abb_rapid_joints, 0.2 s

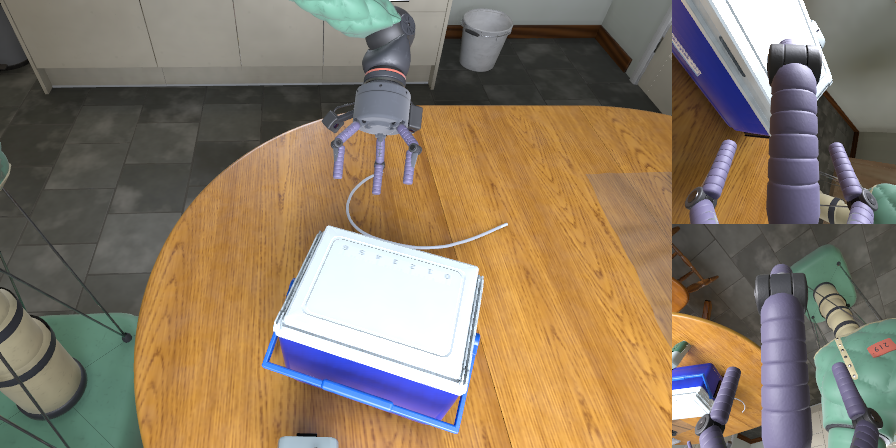R joints -33 29 21 80 -19 63 44, 488 82 1234, 0 0 -100, 0 -100 0, 102. L joints 103 58 9 39 54 89 -50, 74 803 1020, 82 -15 -55, 52 -21 83, 102. Torso joints 405. Camera 578 699 1515, -66 7 -75, 7 100 3
T_ROB_R: MoveAbsJ [-33.2,28.6,20.8,80.5,-18.7,62.7,43.7], vmax, fine, tool0;
T_ROB_R: g_MoveTo 101.9;
T_ROB_L: MoveAbsJ [103.2,58.3,8.8,39.1,54.2,88.9,-49.8], vmax, fine, tool0;
T_ROB_L: g_MoveTo 101.7;
Set_torso [405.0];

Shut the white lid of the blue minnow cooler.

T_ROB_R: g_MoveTo 102.0;
T_ROB_L: MoveAbsJ [106.5,59.1,5.0,35.6,53.6,95.4,-46.4], vmax, fine, tool0;
T_ROB_L: g_MoveTo 101.4;
